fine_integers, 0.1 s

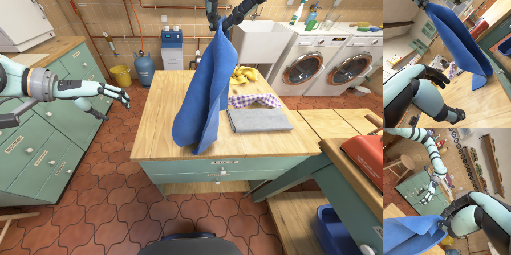R 441 -59 1201, 31 21 -93, 13 96 26, 0, tips 16 36 102, 18 50 105, 4 47 104. L 480 181 1008, 13 -35 -93, -31 87 -37, 55, tips 12 -6 104, 18 -73 105, 3 -73 105. Base. Head -3 34. Camera 221 -4 1242, 64 -4 -77, -5 -100 1
44114,-5898,120112,2507,28118,3456,28,1572,3580,10220,1813,5031,10517,400,4705,10399,48017,18109,100807,-5145,29725,-5759,5481,1218,-592,10413,1756,-7318,10516,327,-7348,10494,0,0,0,-521,6001

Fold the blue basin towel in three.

42400,-6129,119705,954,28190,3443,0,1546,5200,9459,1683,3407,9806,410,4250,10164,47568,17224,100950,-4464,29989,-5810,5482,1221,-599,10411,1751,-7262,10515,328,-7370,10496,1,0,0,-524,6018
